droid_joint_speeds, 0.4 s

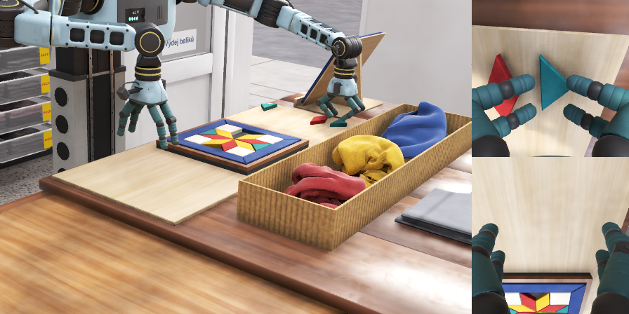R joints 69 72 -79 122 -100 86 48, 395 -276 101, 0 0 -100, -100 -2 0, 112, tips 19 -66 131, 19 66 131, -19 66 131, -19 -66 131. L joints 62 54 -73 68 -103 79 16, 533 403 23, 0 0 -100, 100 6 0, 28, tips 19 22 109, 19 -22 109, -19 -23 109, -19 22 109. Torso joints 675. Base. Camera 1428 -1368 594, -55 77 -34, 80 60 5

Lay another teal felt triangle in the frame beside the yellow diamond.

[0.00, 0.00, 0.00, 0.00, 0.00, 0.00, 0.00, 0.00, 0.000, 0.000, 0.000, 0.000, 0.000, 0.000, 0.000, 0.000, 0.000, 0.000, 0.000, 0.000, -0.02, -0.02, -0.01, -0.04, 0.00, -0.04, -0.02, 0.75, 0.000, 0.000, 0.000, 0.000, 0.000, 0.000, 0.000, 0.000, 0.000, 0.000, 0.000, 0.000, 0.000, 0.000, 0.000, 0.000]
